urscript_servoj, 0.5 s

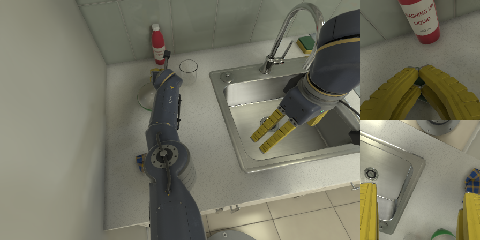R joints 103 35 -85 126 -112 115 -131, 429 -123 296, 0 0 -100, -9 100 0, 110. L joints 72 -7 -86 16 49 -31 -142, 962 31 50, 81 -6 -58, -23 -94 -23, 0. Camera 319 165 719, 48 -16 -86, -38 -92 -4
servoj([1.7931, 0.6151, -1.4761, 2.2048, -1.9576, 2.0094, -2.2880]) # right
rq_move(0) # right
servoj([1.2602, -0.1270, -1.4956, 0.2776, 0.8520, -0.5409, -2.4803]) # left
rq_move(255) # left

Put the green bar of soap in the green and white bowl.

servoj([1.7927, 0.6162, -1.4768, 2.2038, -1.9578, 2.0089, -2.2899]) # right
servoj([1.2565, -0.1604, -1.4821, 0.2079, 0.8927, -0.5181, -2.5703]) # left
